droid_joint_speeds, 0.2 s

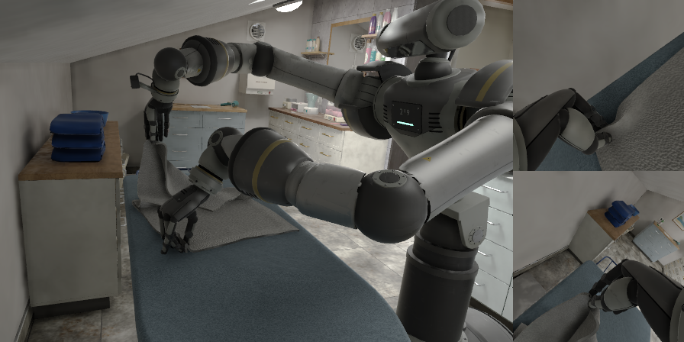R joints 132 44 -116 82 -103 94 -64, 703 -341 1030, 4 9 -100, 16 -98 -8, 0, tips 12 32 106, 19 46 106, 1 44 107, -11 38 102, -23 40 92. L joints 90 16 -77 88 37 -88 77, 687 -17 892, -6 -2 -100, -98 -16 6, 2, tips 13 -23 104, 18 -37 104, 5 -38 105, -10 -39 103, -23 -74 92. Torso joints 188. Camera 791 621 1206, -36 -90 -25, -93 35 7

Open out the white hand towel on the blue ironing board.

[0.02, 0.01, 0.01, 0.02, 0.01, 0.02, -0.01, 1.00, 0.000, 0.000, 0.000, 0.000, 0.000, 0.000, 0.000, 0.000, 0.000, 0.000, 0.000, 0.000, 0.000, 0.000, 0.000, 0.01, 0.00, 0.01, 0.01, 0.01, -0.02, 0.00, 1.00, 0.000, -0.006, 0.001, 0.000, 0.000, 0.000, 0.000, 0.000, 0.000, 0.000, 0.000, 0.000, 0.000, 0.000, 0.000, 0.000]
